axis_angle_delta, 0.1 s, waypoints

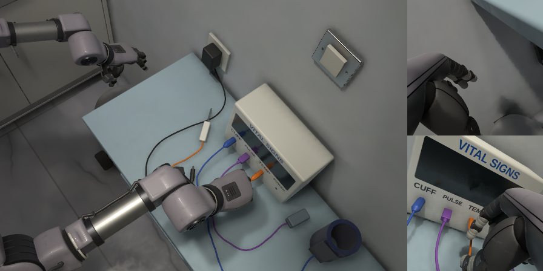R 573 -506 907, 26 10 -96, 95 -22 23, 12, tips 15 26 124, 22 63 125, 5 44 74, -11 40 66, -27 38 59. L 594 -12 734, 0 0 -100, -100 0 0, 96, tips 15 12 123, 26 -105 124, 5 -106 125, -16 -106 122, -40 -102 103. Camera 270 -651 1855, 31 27 -91, 79 -61 9

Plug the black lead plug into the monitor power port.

right position: -0.8 1.4 0.0; rotation: 0.64 0.08 -0.77 6.4; gripper: 1.0; thumb: 0.0 0.3 0.0; index: 0.0 0.0 0.0; middle: 0.0 0.0 0.1; ring: 0.0 -0.1 0.0; little: 0.0 0.1 0.0
left position: 0.0 0.1 0.1; rotation: 0.31 -0.54 0.79 0.1
